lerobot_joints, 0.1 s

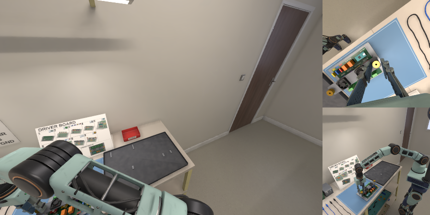R joints -50 61 7 56 -7 63 76, 425 528 91, 1 0 -100, 33 94 0, 32. Torso joints 441. Base. Camera 1 95 742, 78 -38 -51, -44 -90 0
{"j1.pos": -50.2, "j2.pos": 61.1, "j3.pos": 6.7, "j4.pos": 56.4, "j5.pos": -6.8, "j6.pos": 62.6, "j7.pos": 75.9, "grip.pos": 23, "t1.pos": 440.7, "forward.pos": 0.0, "left.pos": 0.0, "turn_left.pos": 0.0}

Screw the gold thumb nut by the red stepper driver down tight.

{"j1.pos": -48.0, "j2.pos": 61.8, "j3.pos": 11.6, "j4.pos": 55.6, "j5.pos": -11.8, "j6.pos": 63.7, "j7.pos": 51.8, "grip.pos": 23, "t1.pos": 440.8, "forward.pos": 0.1, "left.pos": 0.1, "turn_left.pos": 0.0}
